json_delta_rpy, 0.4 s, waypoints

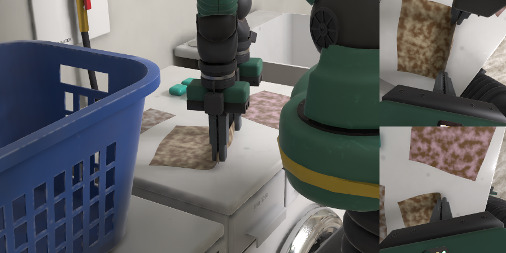R 496 -176 27, 0 0 -100, -92 -40 0, 2. L 437 -40 27, 0 0 -100, -92 -39 0, 2. Camera -213 828 563, 59 -70 -40, -78 -63 -4

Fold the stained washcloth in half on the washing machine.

{"right": {"position": {"x": 0.8, "y": 0.7, "z": 4.1}, "rotation": {"roll": 0.0, "pitch": 0.1, "yaw": 0.0}, "grip": 0.00}, "left": {"position": {"x": 0.4, "y": 0.8, "z": 4.2}, "rotation": {"roll": 0.1, "pitch": 0.1, "yaw": 0.0}, "grip": 0.00}}
